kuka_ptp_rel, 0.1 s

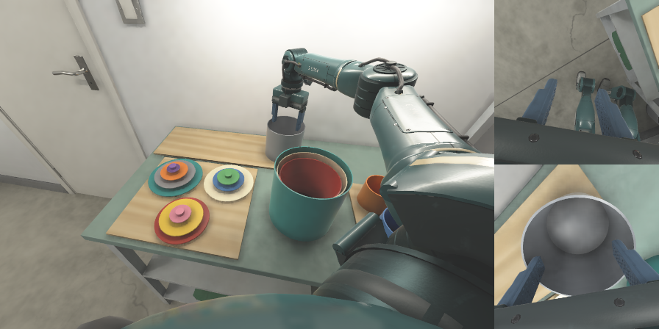R joints 94 53 -102 43 -82 86 -117, 546 -535 151, 0 0 -100, -96 -29 0, 88. L joints 107 59 -89 107 -76 103 -130, 421 274 282, 0 0 -100, 0 -100 0, 50. Torso joints 371. Base. Head -35 42. Camera 98 -48 526, 61 -43 -67, -57 -82 0

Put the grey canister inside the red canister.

R: PTP_REL {A1 -1.05, A2 -0.27, A3 0.10, A4 -0.53, A5 0.17, A6 -0.90, A7 -0.27}
